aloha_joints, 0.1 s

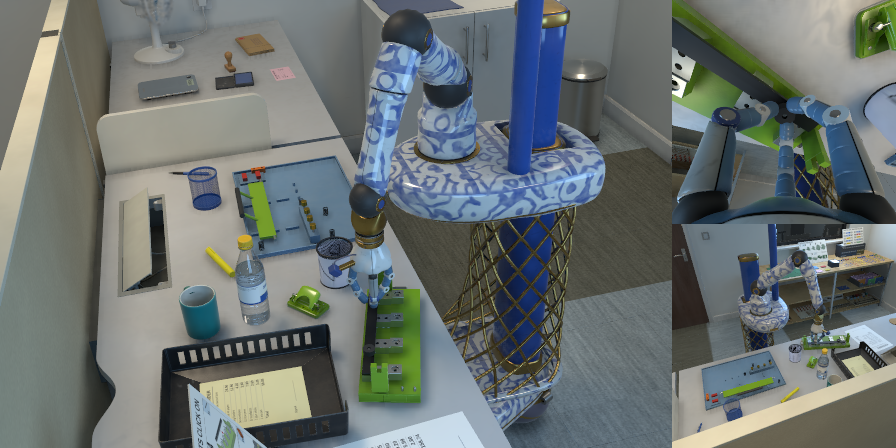R joints -54 46 -7 114 14 21 135, 334 306 68, 0 -1 -100, -16 -99 1, 17, tips 0 -16 145, 16 3 146, -13 12 146. Torso joints 593. Base. Camera 634 1588 1106, -15 -83 -54, -97 22 -6
[-0.947, 0.808, -0.125, 1.989, 0.248, 0.367, 2.358, 0.12, 0.000, -0.016, 0.145, 0.016, 0.003, 0.146, -0.013, 0.012, 0.146, 0.593, 0.000, 0.000, 0.000]

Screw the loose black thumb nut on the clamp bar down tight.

[-0.951, 0.805, -0.127, 1.994, 0.251, 0.367, 2.364, 0.03, 0.000, -0.017, 0.145, 0.016, 0.002, 0.146, -0.012, 0.012, 0.146, 0.593, 0.000, 0.000, 0.000]
